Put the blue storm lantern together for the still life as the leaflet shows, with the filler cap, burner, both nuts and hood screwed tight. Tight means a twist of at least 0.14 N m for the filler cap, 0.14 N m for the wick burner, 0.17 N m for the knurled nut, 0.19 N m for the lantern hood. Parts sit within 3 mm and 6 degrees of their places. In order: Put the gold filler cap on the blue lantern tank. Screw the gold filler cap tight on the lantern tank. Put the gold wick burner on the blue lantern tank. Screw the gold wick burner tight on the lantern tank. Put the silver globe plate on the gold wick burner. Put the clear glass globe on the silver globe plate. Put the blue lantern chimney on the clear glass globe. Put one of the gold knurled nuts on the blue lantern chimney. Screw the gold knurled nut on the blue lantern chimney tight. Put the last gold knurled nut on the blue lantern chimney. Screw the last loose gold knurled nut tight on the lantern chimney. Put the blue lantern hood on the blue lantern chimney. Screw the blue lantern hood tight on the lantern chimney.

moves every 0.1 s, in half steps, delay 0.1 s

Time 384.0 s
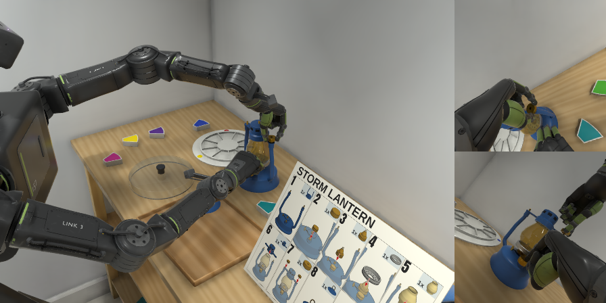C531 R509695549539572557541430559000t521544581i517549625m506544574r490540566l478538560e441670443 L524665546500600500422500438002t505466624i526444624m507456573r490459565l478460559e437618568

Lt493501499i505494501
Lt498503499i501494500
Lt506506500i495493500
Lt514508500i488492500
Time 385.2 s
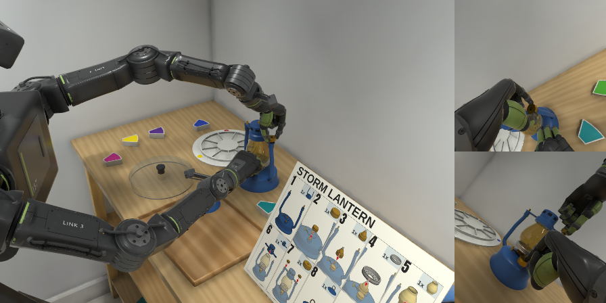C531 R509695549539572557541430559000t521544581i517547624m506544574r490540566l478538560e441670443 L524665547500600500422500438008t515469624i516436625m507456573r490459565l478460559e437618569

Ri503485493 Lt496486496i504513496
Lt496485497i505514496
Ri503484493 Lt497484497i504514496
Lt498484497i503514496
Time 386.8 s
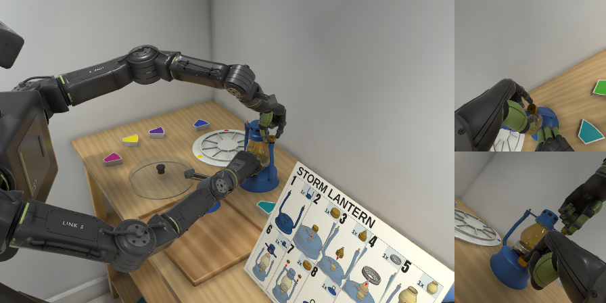C531 R509695549539572557541430559000t521544581i517548625m506544574r490540566l478538560e441670443 L524665547500600500422500437012t517472623i515434625m507456573r490459565l478460559e437618569

Lt497487497i502514497
hold
Ri504483492 Lt496488497i503513496
Ri504482492 Lt496487497i504513496
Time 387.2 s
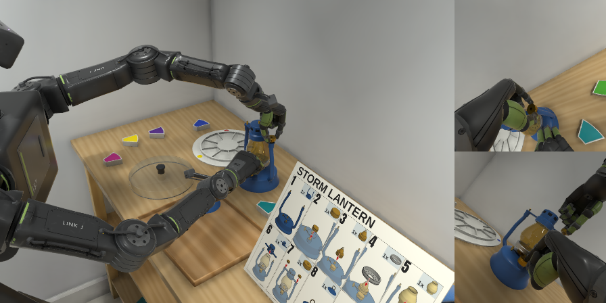C531 R509695549539572557541430559000t521544581i517548625m506544574r490540566l478538560e441670443 L524665547500600500422500437009t515469624i516436625m507456573r490459565l478460559e437618569

Lt497486497i505514496
Lt497484497i504514496
Ri503483492 Lt499484497i503514496
Ri503484493 Lt500483497i501514496
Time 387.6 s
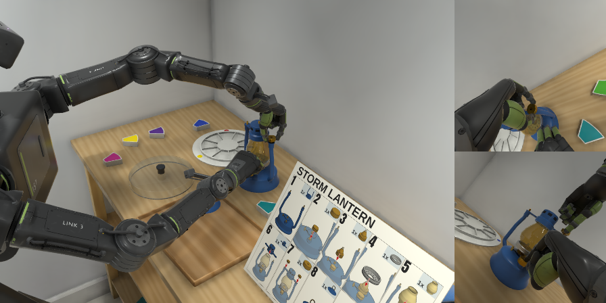C531 R509695549539572557541430559000t521544581i517547624m506544574r490540566l478538560e441670443 L524665546500600500422500437006t507468624i523439625m507456573r490459565l478460559e437618568

hold
Lt497497500i504500501
Lt496500500i505497501
Lt496502500i505496500
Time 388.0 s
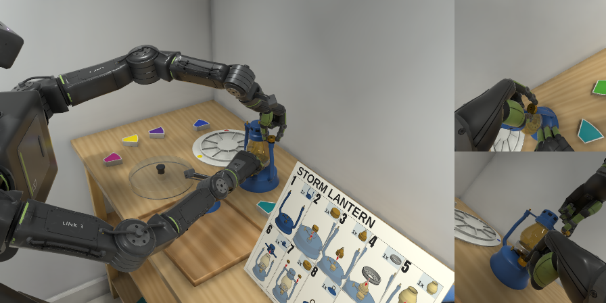C531 R509695549539572557541430559000t521544581i517548624m506544574r490540566l478538560e441670443 L524665546500600500422500437002t501466624i528442625m507456573r490459565l478460559e437618568

Ri503484493 Lt500504500i500494500
Lt508507500i493492500
Ri503485493 Lt514508500i486492500
Lt516506500i486495500
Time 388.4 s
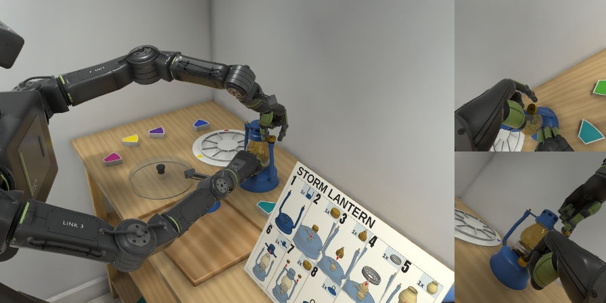C531 R509695549539572557541430559000t521544581i517547624m506544574r490540566l478538560e441670443 L524666547500600500422500437011t504471624i526434626m507456573r490459565l478460559e437619569

Lt510500499i491501499
Lt505492498i498509498
Lt501485497i501515497
Lt498486497i502514497
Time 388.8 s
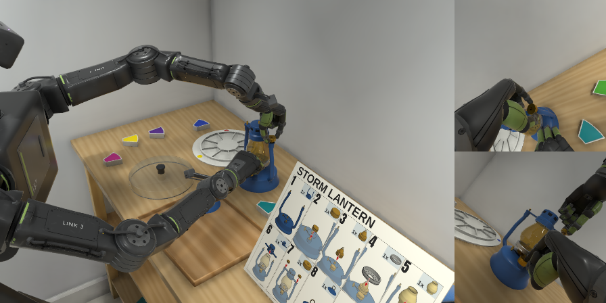C531 R509695549539572557541430559000t521544581i517548625m506544574r490540566l478538560e441670443 L524666547500600500422500437010t517471623i515436624m507456573r490459565l478460559e437618569

Lt497488497
Lt497487497i503512497
Lt497487496i504513496
Ri503483492 Lt497486496i505513496
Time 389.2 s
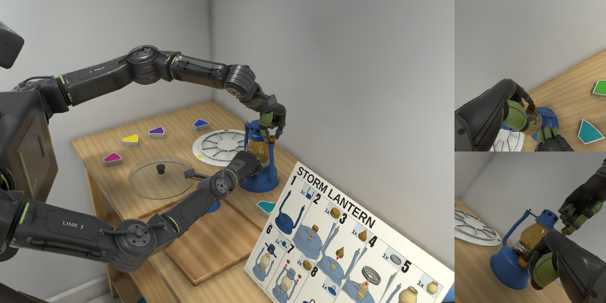C531 R509695549539572557541430559000t521544581i517548625m506544574r490540566l478538560e441670443 L524665547500600500422500437009t514470624i517437625m507456573r490459565l478460559e437618569

Lt497485497i504514496
Lt498484497i503514496
Ri503483492 Lt499483497i501514496
Lt501483497i500513496
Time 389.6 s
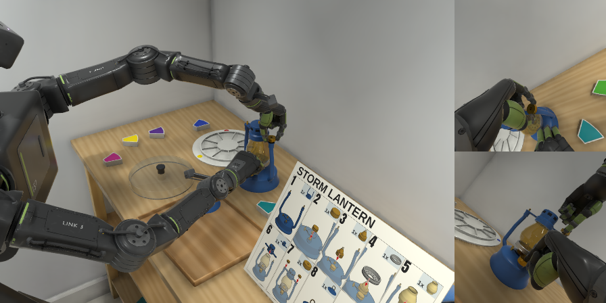C531 R509695549539572557541430559000t521544581i517548625m506544574r490540566l478538560e441670443 L524665546500600500422500438004t505467624i525442625m507456573r490459565l478460559e437618568

Lt496496500i504500501
Lt496499500i505497501
Lt495501500i505495501
Lt498502500i502495500
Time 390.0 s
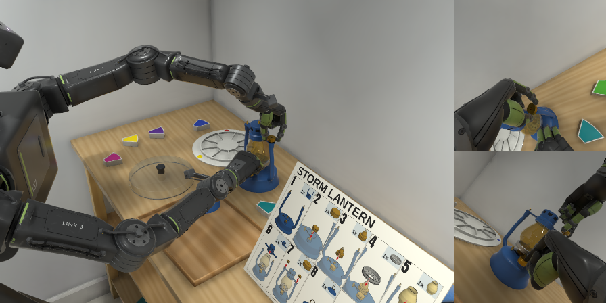C531 R509695549539572557541430559000t521544581i517548625m506544574r490540566l478538560e441670443 L524665546500600500422500437003t500467624i529441625m507456573r490459565l478460559e437618568

Ri504482492 Lt505505500i496493500
Lt513507500i489492500
Lt516507500i485493500
Ri503484493 Lt512503499i489498499
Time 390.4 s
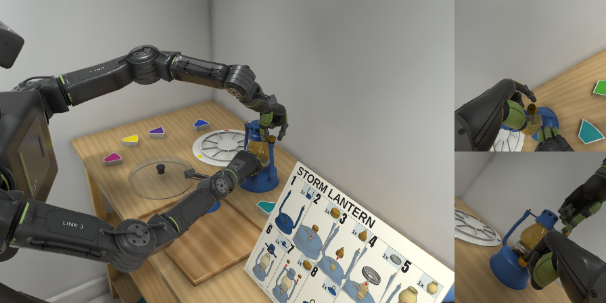C531 R509695549539572557541430559000t521544581i517547624m506544574r490540566l478538560e441670443 L524666547500600500422500437013t508472624i523432626m507456573r490459565l478460559e437619569

Lt506495499i495506499
Lt502488497i500513498
Ri503485493 Lt501485497i502515497
Lt498487497i502513497
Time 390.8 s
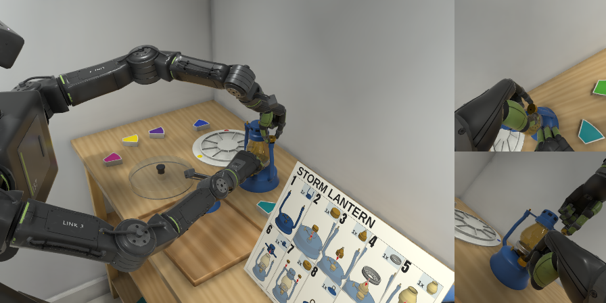C531 R509695549539572557541430559000t521544581i517547624m506544574r490540566l478538560e441670443 L524666547500600500422500437009t516470623i515436625m507456573r490459565l478460559e437618569

Lt497488497
Lt496487496i503512496
Li504513496
Lt496485497i505514496
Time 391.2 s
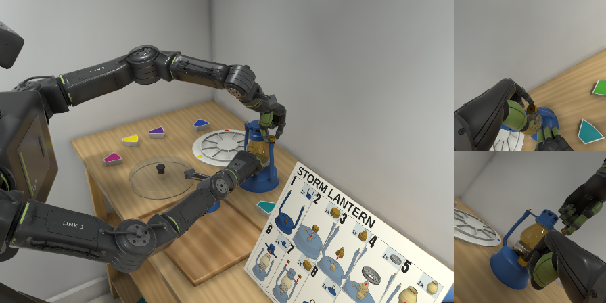C531 R509695549539572557541430559000t521544581i517548625m506544574r490540566l478538560e441670443 L524666546500600500422500438008t513470624i517437625m507456573r490459565l478460559e437618568

Lt497484497i504514496
Lt498483497i503514496
Lt500483497i501513496
Ri504483492 Li499512496
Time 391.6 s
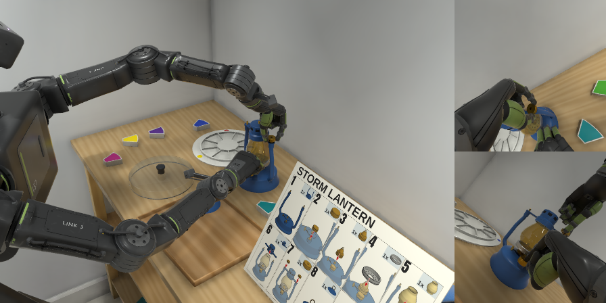C531 R509695549539572557541430559000t521544581i517549625m506544574r490540566l478538560e441670443 L524665546500600500422500438003t506467624i525442625m507456573r490459565l478460559e437618568

Lt495498500i503498501
Lt494501500i505495501
Ri504482492 Li505494501
Lt501504499i499493500
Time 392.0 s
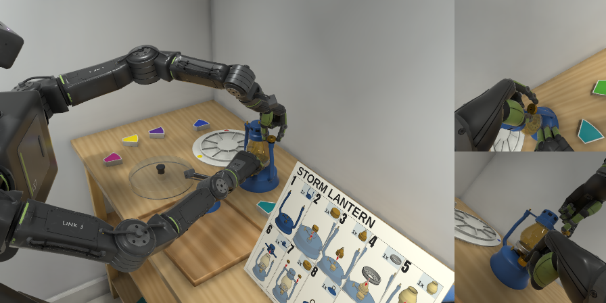C531 R509695549539572558541430559000t521544581i517548625m506544574r490540566l478538560e441670443 L524665547500600500422500437004t499467624i530440625m507456573r490459565l478460559e437618568

Lt509507500i491492500
Lt516508500i486493500
Lt515506500i487496500
Lt509498499i493503500
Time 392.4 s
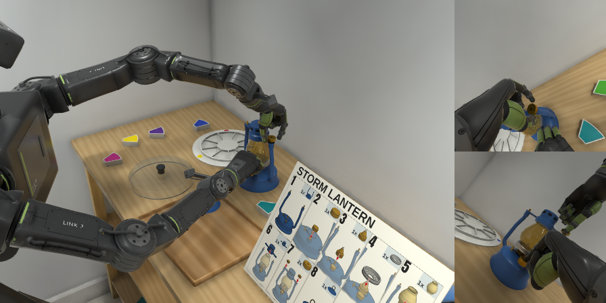C531 R509695549539572557541430559000t521544581i517547624m506544574r490540566l478538560e441670443 L524666547500600500422500437016t513474624i518431625m507456573r490459565l478460559e437619569

Lt503490498i498510499
Ri503484493 Lt501485497i501515497
Lt498487497i502514496
Lt497488497
Ri503485493 Lt497488497i503513496
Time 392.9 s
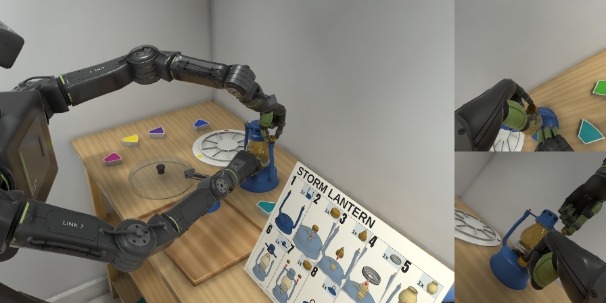C531 R509695549539572557541430559000t521544581i517547624m506544574r490540566l478538560e441670443 L524666547500600500422500437009t516470624i515436625m507456573r490459565l478460559e437618569

Lt497487496i504513496
Lt496486497i505514496
Ri503484493 Lt496485497i505514496
Lt496484497i503514496
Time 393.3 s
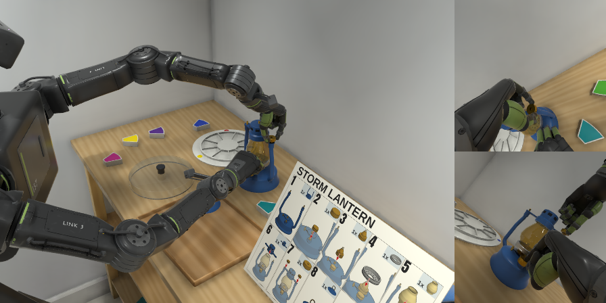C531 R509695549539572557541430559000t521544581i517548625m506544574r490540566l478538560e441670443 L524666546500600500422500438007t513469624i519438625m507456573r490459565l478460559e437618568

Lt498483497i501513496
Li499512497
Lt495497500i504499501
Lt494500499i505496500
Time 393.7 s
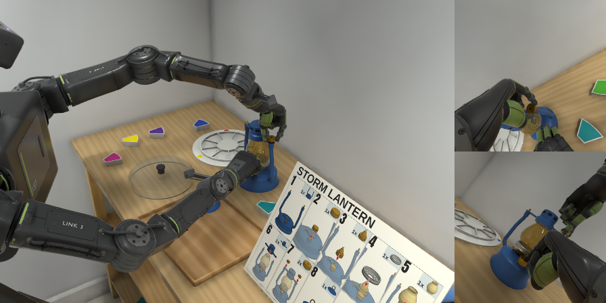C531 R509695549539572557541430559000t521544581i517548625m506544574r490540566l478538560e441670443 L524665546500600500422500438002t505466625i526443625m507456573r490459565l478460559e437618568

Lt494501499i506495500
Lt499503499i502494500
L500500500t506506500i495493501
Ri503485493 Lt513507500i487492500
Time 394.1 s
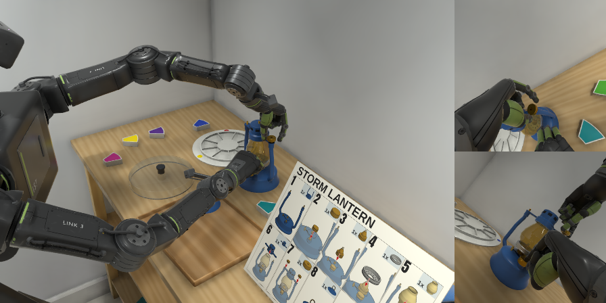C531 R509695549539572557541430559000t521544581i517547624m506544574r490540566l478538560e441670443 L524666547500600500422500437007t500468624i531437625m507456573r490459565l478460559e437619569

Lt516506500i485494500
Lt511501500i490500500
Lt505494499i496507499
Lt502487497i501514497
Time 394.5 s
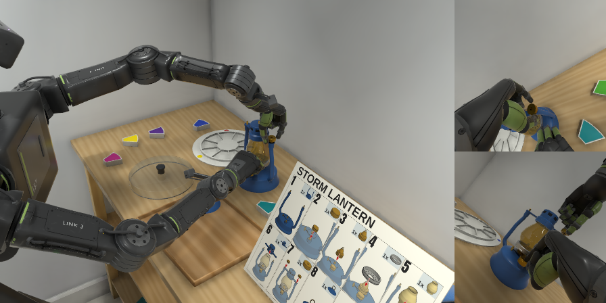C531 R509695549539572557541430559000t521544581i517548625m506544574r490540566l478538560e441670443 L524666547500600500422500437016t515474624i516431625m507456573r490459565l478460559e437619569

Lt501485497i502515497
Ri503484492 Lt497488497i502513497
Lt497488497
Ri504482492 Lt496487497i503513496
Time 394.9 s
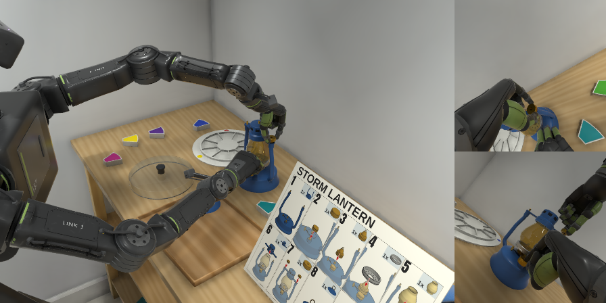C531 R509695549539572557541430559000t521544581i517548625m506544574r490540566l478538560e441670443 L524666547500600500422500438008t515469624i516436625m507456573r490459565l478460559e437619569

Ri503483492 Li504513496
Ri504482492 Lt496485497i505514496
Ri503483492 Lt496484497i504514496
Lt497484497i502514496
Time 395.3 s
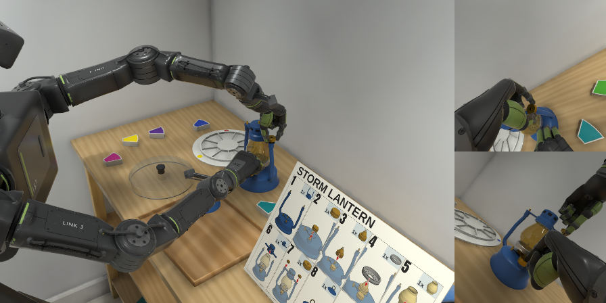C531 R509695549539572558541430559000t521544581i517548625m506544574r490540566l478538560e441670443 L524666546500600500422500438005t509468625i523440625m507456573r490459565l478460559e437619568

Lt499483496i500513496
Ri503483492 Li499512496
Lt495498499i505498500
Lt493501500i506494501
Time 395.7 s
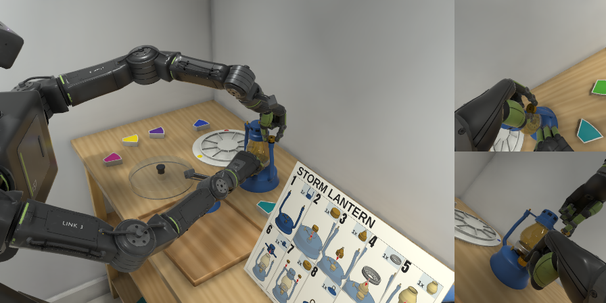C531 R509695549539572558541430559000t521544581i517548625m506544574r490540566l478538560e441670443 L524666546500600500422500438001t504466624i526445624m507456573r490459565l478460559e437619568

Lt495502500i504493501
Lt502505500i498492501
Ri504483492 Lt511507500i490492500
Lt516507500i485493500
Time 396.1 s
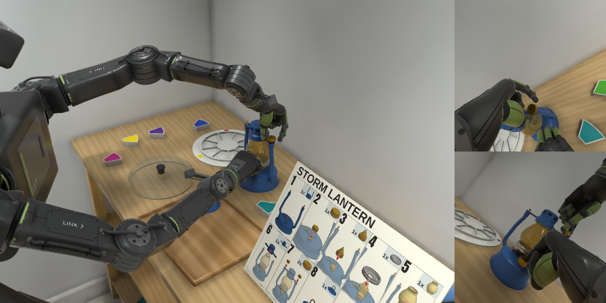C531 R509695549539572557541430559000t521544581i517548625m506544574r490540566l478538560e441670443 L524666547500600500422500437009t501469624i529436626m507456573r490459565l478460559e437619568

Lt514503500i488497500
Lt508497498i494504499
Lt503489497i500512498
Lt501485497i502516497
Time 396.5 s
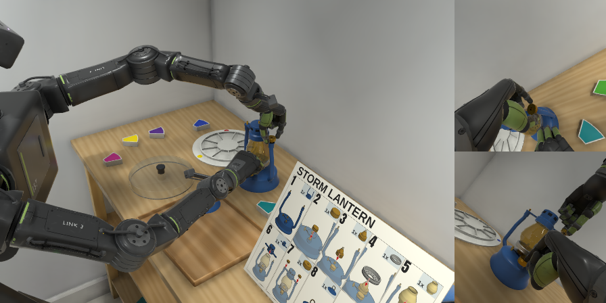C531 R509695549539572557541430559000t521544581i517548625m506544574r490540566l478538560e441670443 L524666547500600500422500437012t517472623i515434625m507456573r490459565l478460559e437619569

Ri504482492 Lt497487497
Li502513496
Lt497488497i503513496
Ri504484493 Lt497487497i504513496
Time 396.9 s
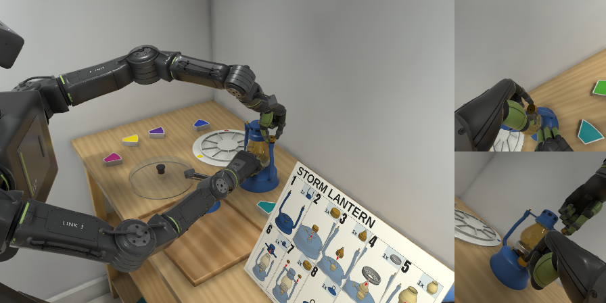C531 R509695549539572558541430559000t521544581i517547624m506544574r490540566l478538560e441670443 L524666546500600500422500438008t515469624i517437625m507456573r490459565l478460559e437619568

Ri503484493 Lt496486497i504513496
Lt496485497i504513496
Ri503485493 Lt496484497i502513496
Lt498483497i501513496
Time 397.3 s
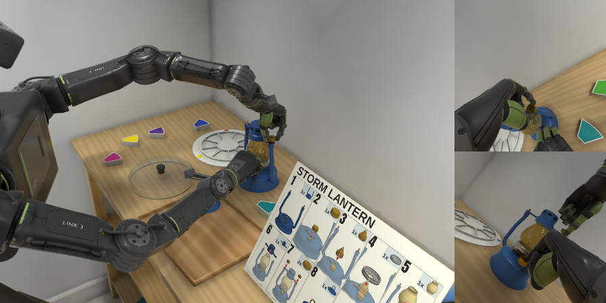C531 R509695549539572558541430559000t521544581i517547624m506544574r490540566l478538560e441670443 L524666546500600500422500438005t510468624i523440625m507456573r490459565l478460559e437619568

Ri503484493 Li500512497
Lt494497499i504499501
Lt493500499i505495501
Lt494501499i505494500
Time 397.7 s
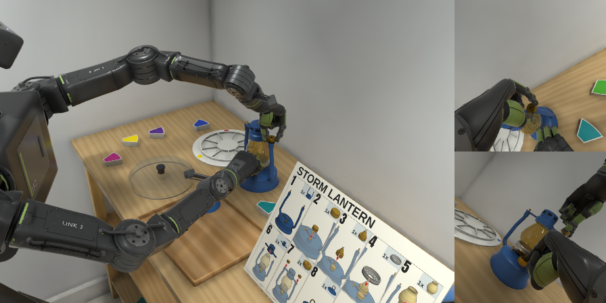C531 R509695549539572558541430559000t521544581i517548625m506544574r490540566l478538560e441670443 L524665546500600500422500438001t503466624i528444625m507456573r490459565l478460559e437618568

Ri503484493 Lt500504500i501493500
Lt507507500i493492500
Lt514508500i486492500
Ri503485494 Lt516505500i486495500
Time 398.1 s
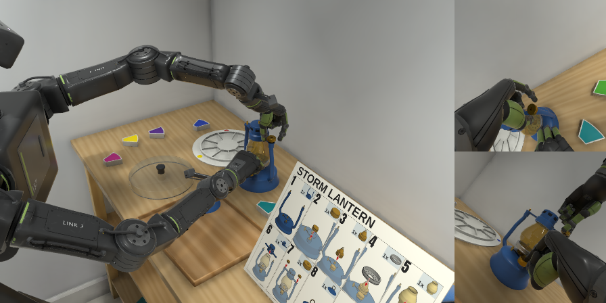C531 R509695549539572557541430559000t521544581i517547624m506544574r490540566l478538560e441670443 L524666547500600500422500437011t504471624i526434625m507456573r490459565l478460559e437619569

Lt511500499i492501500
Ri503486494 Lt505492498i498509499
Lt501486497i501515497
Lt497486497i501514497
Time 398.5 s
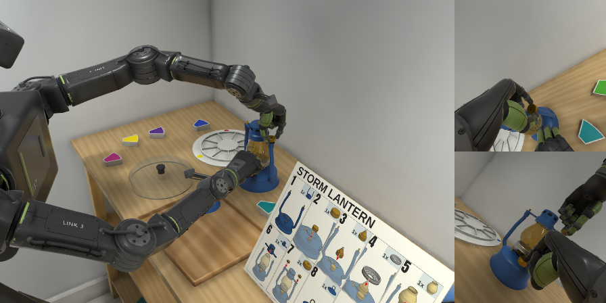C531 R509695549539572557541430559000t521544581i517547624m506544574r490540566l478538560e441670443 L524666547500600500422500437010t517471623i516435625m507456573r490459565l478460559e437619569

Li502513497
Ri503487494 Lt497488497
Lt497487497i504513496
Ri503486494 Lt496486497i504513496
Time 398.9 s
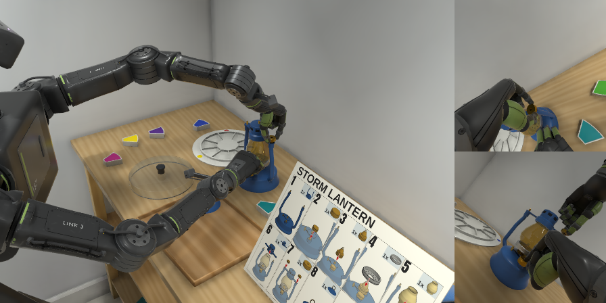C531 R509695549539572558541430559000t521544581i517547624m506544574r490540566l478538560e441670443 L524666546500600500422500438008t515469624i516437625m507456573r490459565l478460559e437619568

Lt495485497i504514496
Lt496484497i503514496
Ri503486494 Lt498484497i503514496
Lt500483497
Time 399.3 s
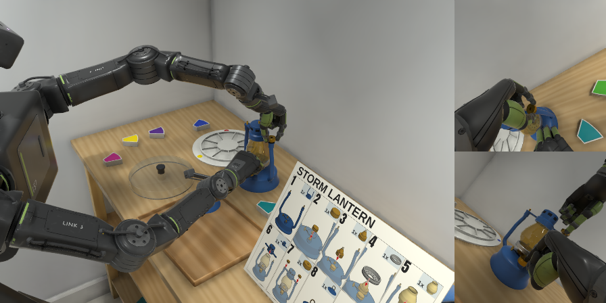C531 R509695549539572557541430559000t521544581i517548625m506544574r490540566l478538560e441670443 L524665546500600500422500438004t508468624i523441625m507456573r490459565l478460559e437618568

Lt494496499i504499500
Lt494499499i504496501
Lt493501499i505494501
Ri503485493 Lt497502500i502495501
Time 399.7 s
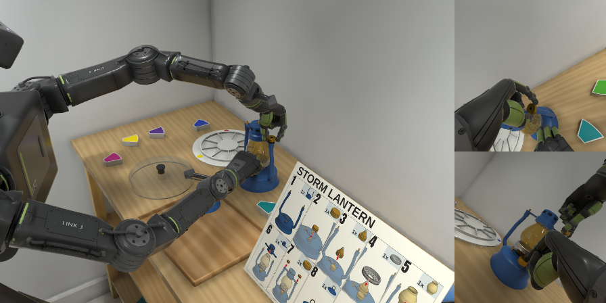C531 R509695549539572558541430559000t521544581i517548625m506544574r490540566l478538560e441670443 L524666546500600500422500437003t501467624i529441625m507456573r490459565l478460559e437619568

Lt504505500i496493500
Lt512507500i489492500
Ri503484493 Lt516507500i485493500
Ri503484492 Lt513503499i489498500
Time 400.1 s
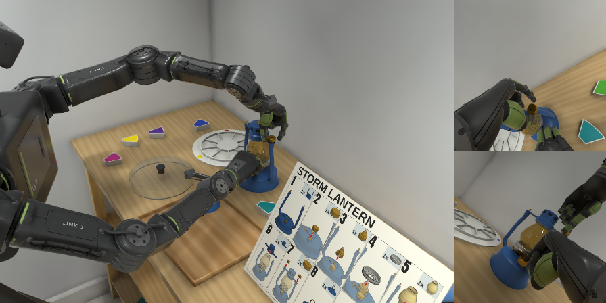C531 R509695549539572557541430559000t521544581i517548625m506544574r490540566l478538560e441670443 L524666547500600500422500437015t510473624i520431625m507456573r490459565l478460559e437619569

Lt507495499i495506499
Ri503484493 Lt502488498i500513498
Ri502486494 Lt501485497i502516497
Lt497488497i502513497
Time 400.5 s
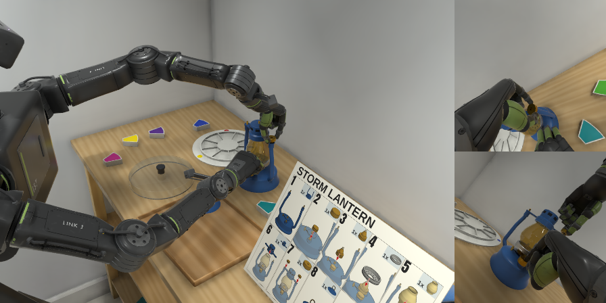C531 R509695549539572558541430559000t521544581i517548625m506544574r490540566l478538560e441670443 L524666547500600500422500437009t517470624i515436625m507456573r490459565l478460559e437619569

Ri502484493 Lt497488497i503513496
Ri501483492 Lt496488497i503513496
Lt497487497i504513496
Lt496486497i504513496
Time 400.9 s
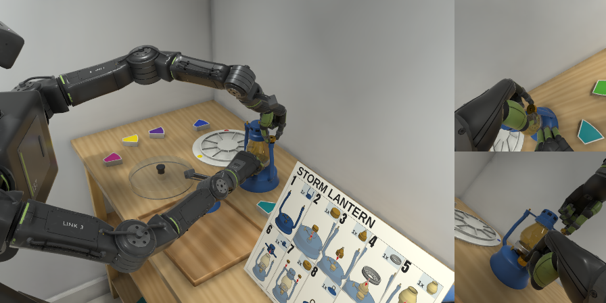C531 R509695549539572558541430559000t521544581i517548625m506544574r490540566l478538560e441670443 L524666546500600500422500438008t514469624i517437625m507456573r490459565l478460559e437619568

Lt496485497i504514496
Ri504483492 Lt497484497i503514496
Lt499483497i501513496
hold
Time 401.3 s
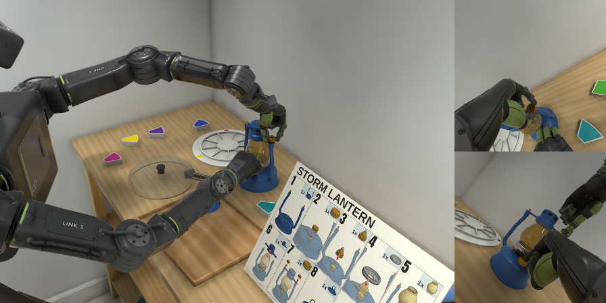C531 R509695549539572558541430559000t521544581i517549625m506544574r490540566l478538560e441670443 L524666546500600500422500438003t507467624i525443625m507456573r490459565l478460559e437619568

Ri504482492 Lt495498499i504498501
Lt494500499i506495501
Lt494501499i505494501
Lt500504499i499493500
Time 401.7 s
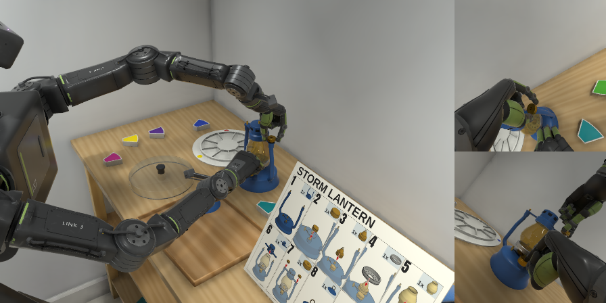C531 R509695549539572558541430559000t521544581i517548624m506544574r490540566l478538560e441670443 L524666547500600500422500437003t500467624i530441625m507456573r490459565l478460559e437619568

Lt508507500i491492500
Lt515508500i486492500
Ri504484493 Lt515505500i487495500
Lt510498499i493502499
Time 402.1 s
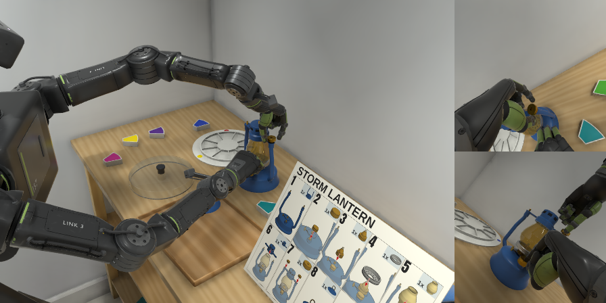C531 R509695549539572557541430559000t521544581i517547624m506544574r490540566l478538560e441670443 L524666547500600500422500437015t510474624i520431625m507456573r490459565l478460559e437619569

Lt504490498i498510498
Ri503485493 Lt501485497i501516497
Lt497487497i502514497
hold
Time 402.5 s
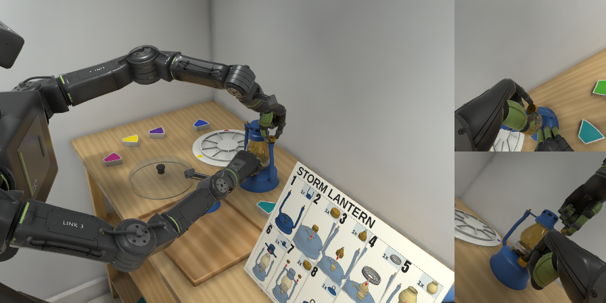C531 R509695549539572557541430559000t521544581i517548624m506544574r490540566l478538560e441670443 L524666547500600500422500438009t517470623i515436625m507456573r490459565l478460559e437619569

Lt497488497i503513496
Lt497487497i504513496
Lt496486497i504513496
Lt496485497i504513496
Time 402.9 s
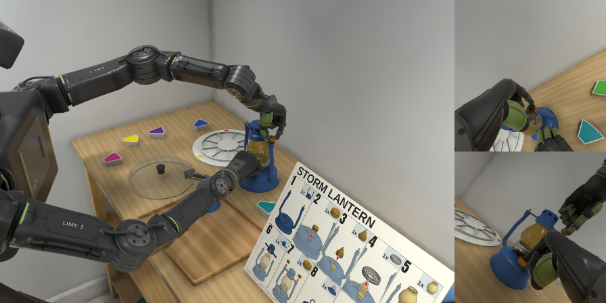C531 R509695549539572558541430559000t521544581i517548625m506544574r490540566l478538560e441670443 L524666546500600500422500438007t513469624i519438625m507456573r490459565l478460559e437619568

Lt496484497i503514496
Lt498484497i502514496
Lt500483497
L501502506t495497500i504499501
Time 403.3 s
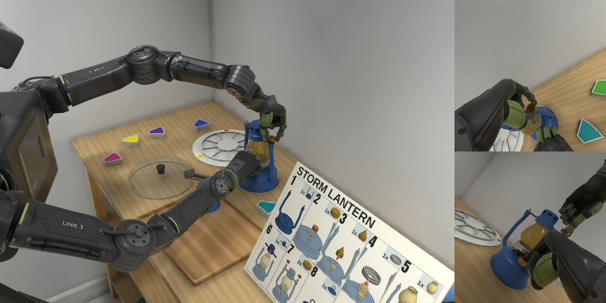C531 R509695549539572558541430559000t521544581i517549625m506544574r490540566l478538560e441670443 L524665546500600500422500438002t506467624i525443624m507456573r490459565l478460559e437618568

Ri504483492 L501502506t494499499i505496501
Lt494501499i506495501
Lt498503499i501494500
Ri504482492 Lt506506500i495492500
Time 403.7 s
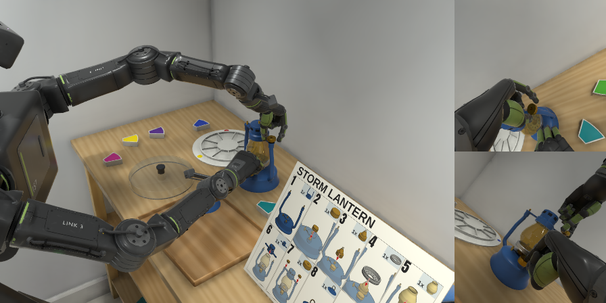C531 R509695549539572558541430559000t521544581i517548625m506544574r490540566l478538560e441670443 L524666547500600500422500437004t499467624i531440625m507456573r490459565l478460559e437619569

Lt513508500i487492500
Ri504483492 Lt516506500i485494500
Ri504484493 Lt511501500i490500500
Lt506493499i497507499
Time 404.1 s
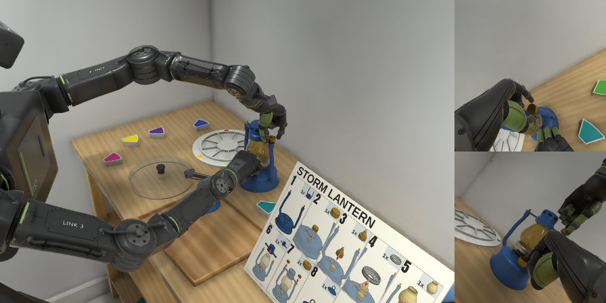C531 R509695549539572558541430559000t521544581i517547624m506544574r490540566l478538560e441670443 L524666547500600500422500437016t514474624i517431625m507456573r490459565l478460559e437619569

Lt502486498i501514498
Lt501485497i502515497
Ri503485493 Lt498488497
Lt496488496i502513496
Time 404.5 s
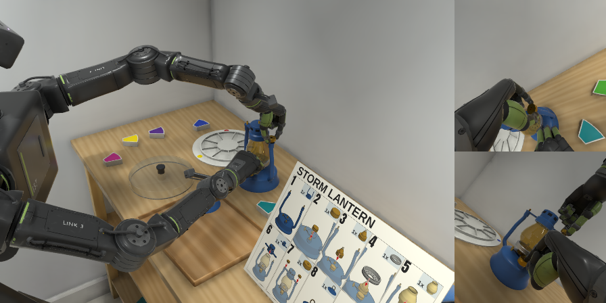C531 R509695549539572557541430559000t521544581i517547624m506544574r490540566l478538560e441670443 L524666547500600500422500438008t516469624i516436625m507456573r490459565l478460559e437619569

Lt496487496i503513496
Lt496486496i504513496
Lt496485497i505514496
Lt497484497i504514496
